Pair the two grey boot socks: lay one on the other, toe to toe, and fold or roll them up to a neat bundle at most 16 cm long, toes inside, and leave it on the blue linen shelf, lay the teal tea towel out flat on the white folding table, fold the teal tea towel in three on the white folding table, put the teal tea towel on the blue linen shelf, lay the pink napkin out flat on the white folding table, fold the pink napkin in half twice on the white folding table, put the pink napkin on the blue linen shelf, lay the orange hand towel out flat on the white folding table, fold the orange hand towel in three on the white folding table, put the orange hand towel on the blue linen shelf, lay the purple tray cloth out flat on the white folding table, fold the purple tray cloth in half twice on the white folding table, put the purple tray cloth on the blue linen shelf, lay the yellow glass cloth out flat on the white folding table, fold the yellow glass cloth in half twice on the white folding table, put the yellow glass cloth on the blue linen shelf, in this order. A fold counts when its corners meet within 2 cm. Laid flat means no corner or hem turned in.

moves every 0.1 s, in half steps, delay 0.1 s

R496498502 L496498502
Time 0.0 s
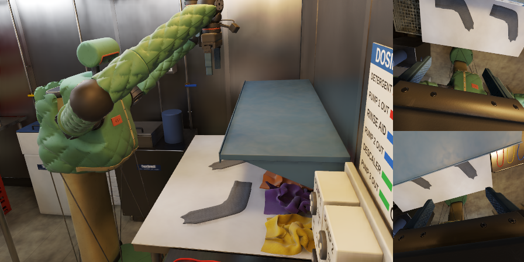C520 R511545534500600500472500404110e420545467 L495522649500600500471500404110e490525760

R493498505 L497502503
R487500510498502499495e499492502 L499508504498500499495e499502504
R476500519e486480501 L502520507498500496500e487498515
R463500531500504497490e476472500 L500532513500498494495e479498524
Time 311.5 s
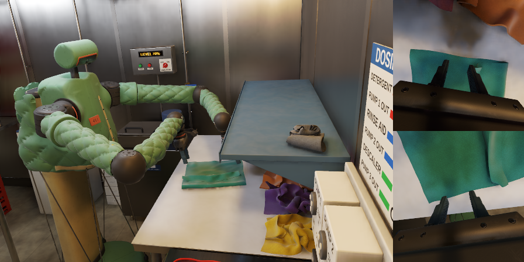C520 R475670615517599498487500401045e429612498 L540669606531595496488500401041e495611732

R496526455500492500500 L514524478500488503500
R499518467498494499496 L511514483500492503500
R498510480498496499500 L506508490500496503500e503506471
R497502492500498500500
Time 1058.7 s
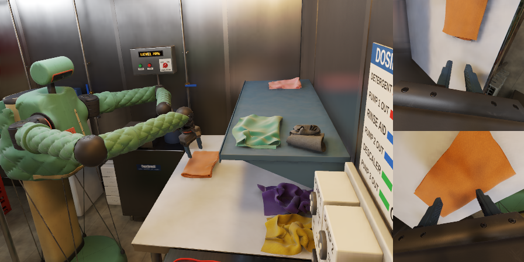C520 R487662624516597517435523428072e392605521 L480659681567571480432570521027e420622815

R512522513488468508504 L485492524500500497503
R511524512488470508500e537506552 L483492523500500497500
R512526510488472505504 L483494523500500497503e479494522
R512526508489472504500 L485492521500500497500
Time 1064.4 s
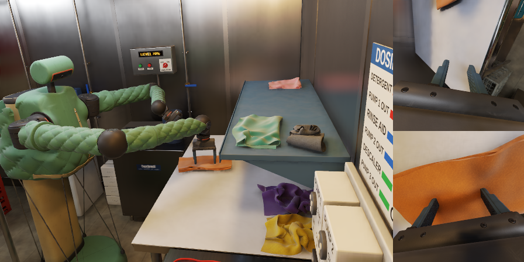C520 R497680628500600500401500512090e405607542 L474657692571567478435574519040e408620827

R497502500500530500500
R494502500500530500500
R493502499500530500500
R492504501500530500500
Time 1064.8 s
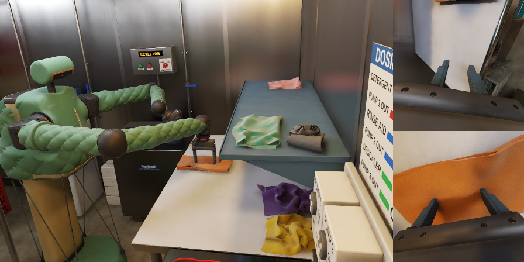C520 R497680628500600500406500533090e405607542 L474657692571567478435574519040e408620827

R490502502500530500500
R490502502500530500500
R490502502500530500500
R490502502500530500500
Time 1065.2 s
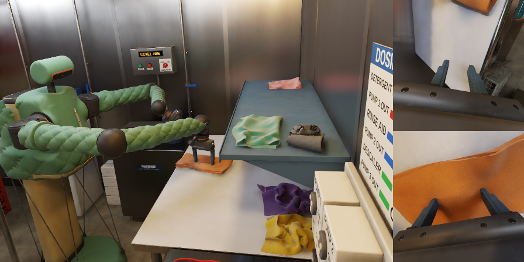C520 R496680629500600500415500553090e405607541 L474657692571567478435574519040e408620827

R487504502500530500500
R487504502500530500500
R487502502500530500500
R487502502500528500500
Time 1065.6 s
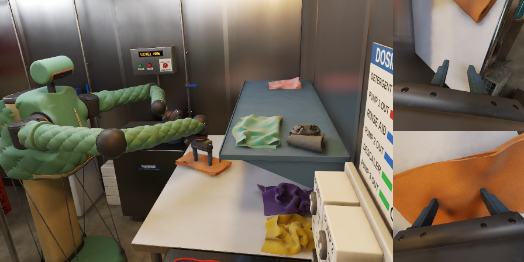C520 R494680629500600500429500570090e405607541 L474657692571567478435574519040e408620827

R487504502500528500500
R489504501500530500500
R489502501500530500500
R487504502502530501500
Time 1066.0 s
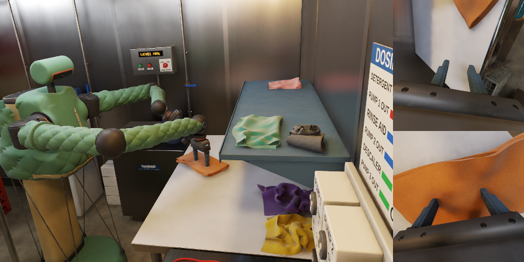C520 R492680630500600500445501584090e404606540 L474657692571567478435574519040e408620827

R487504502502532501500
R487504502500534500500
R485504503500534500500
R485504503500534500500
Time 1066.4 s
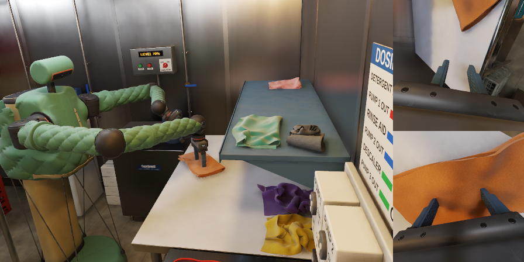C520 R490680630500600500467500594090e404606539 L474657692571567478435574519040e408620827

R485504503500536500500
R483504504500536500500
R483504504500534500500
R486504504500530500500
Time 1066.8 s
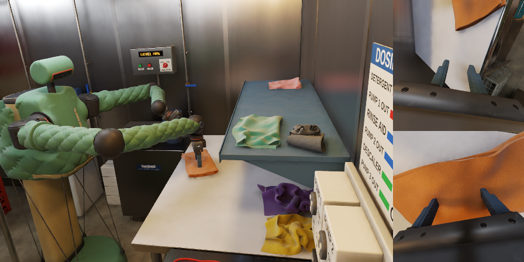C520 R488680631500600500492500600090e403605538 L474657692571567478435574519040e408620827

R486504504500528500500
R487504502500524500500
R490504502502520501500
R490504502502516501500
